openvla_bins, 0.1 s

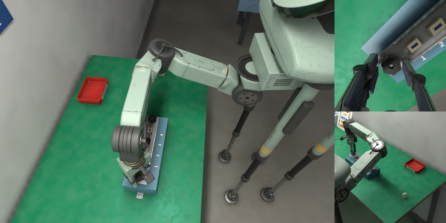R -94 213 781, 1 58 81, 77 -52 36, 44. Base. Camera 857, -2 -58 -81

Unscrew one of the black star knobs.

128 128 129 129 153 164 93 128 128 128
